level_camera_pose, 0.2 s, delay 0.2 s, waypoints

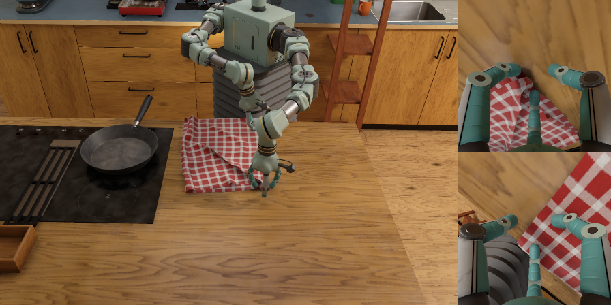R 120 959 1426, 29 96 3, -95 29 -10, 55, tips 0 -36 147, 31 18 147, -30 18 147. L 123 956 1030, -1 100 -5, -2 -5 -100, 46, tips 0 31 147, 27 -16 147, -27 -16 147. Camera 980, 0 62 79, 100 -1 0
R530740607529596503405529490055t500500500i500500500m500500500 L531739507499600495498495400046t500500500i500500500m500500500

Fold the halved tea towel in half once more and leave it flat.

R530740607528596503404528490057i501503501m499501500 L531740507499600495497495400046
